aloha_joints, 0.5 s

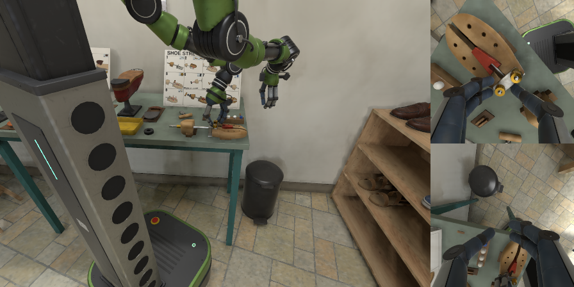R joints 13 8 77 37 -67 110, 546 -267 917, 0 -1 -100, -68 -73 1, 23, tips 0 -21 146, 12 19 146, -12 19 146. L joints -45 29 34 12 -100 21, 385 -108 855, 4 2 -100, -92 39 -3, 28, tips 0 23 145, 12 -22 147, -12 -22 147. Torso joints 833. Base. Camera -292 -503 1265, 72 42 -56, 52 -86 2
[-0.786, 0.514, 0.596, 0.216, -1.740, 0.368, 0.22, 0.000, 0.023, 0.145, 0.012, -0.022, 0.147, -0.012, -0.022, 0.147, 0.225, 0.136, 1.349, 0.641, -1.172, 1.927, 0.18, 0.000, -0.021, 0.146, 0.012, 0.019, 0.146, -0.012, 0.019, 0.146, 0.833, 0.000, 0.000, 0.000]

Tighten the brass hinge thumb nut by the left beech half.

[-0.780, 0.503, 0.616, 0.241, -1.734, 0.403, 0.22, 0.000, 0.023, 0.145, 0.012, -0.022, 0.147, -0.012, -0.023, 0.147, 0.225, 0.136, 1.349, 0.641, -1.173, 1.927, 0.18, 0.000, -0.020, 0.145, 0.012, 0.019, 0.146, -0.012, 0.019, 0.146, 0.833, 0.000, 0.000, 0.000]
